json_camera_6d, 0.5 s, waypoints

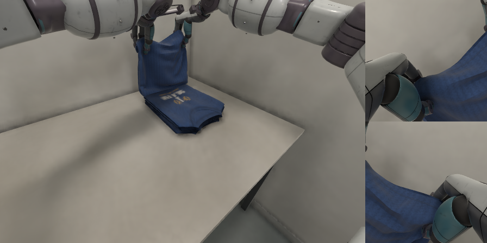R -8 -394 741, -19 59 78, -60 -70 38, 6, tips 16 46 151, 31 70 154, 6 75 156. L -170 -314 639, -19 59 78, 56 72 -41, 6, tips 25 -48 151, 29 -75 154, 6 -73 153. Base. Head -28 38. Camera 1247, 0 -79 -62
{"right": {"position": [-0.008, -0.394, 0.741], "rotation": [-0.777, 0.398, -0.487, -0.600, -0.701, 0.385], "gripper": 0.006, "thumb": [0.016, 0.046, 0.151], "index": [0.031, 0.070, 0.154], "middle": [0.006, 0.075, 0.156]}, "left": {"position": [-0.170, -0.314, 0.639], "rotation": [0.803, -0.364, 0.472, 0.564, 0.719, -0.406], "gripper": 0.006, "thumb": [0.025, -0.048, 0.151], "index": [0.029, -0.075, 0.154], "middle": [0.006, -0.073, 0.153]}, "base": [0.000, 0.000, 0.000], "head": [-0.489, 0.664]}

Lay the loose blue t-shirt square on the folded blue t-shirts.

{"right": {"position": [0.076, -0.266, 0.705], "rotation": [-0.787, 0.384, -0.483, -0.551, -0.790, 0.268], "gripper": 0.000, "thumb": [0.023, 0.067, 0.144], "index": [0.030, 0.056, 0.148], "middle": [0.006, 0.065, 0.151]}, "left": {"position": [-0.088, -0.187, 0.606], "rotation": [0.812, -0.356, 0.463, 0.518, 0.805, -0.291], "gripper": 0.000, "thumb": [0.024, -0.063, 0.145], "index": [0.030, -0.061, 0.149], "middle": [0.006, -0.068, 0.151]}, "base": [0.000, 0.000, 0.000], "head": [-0.489, 0.664]}
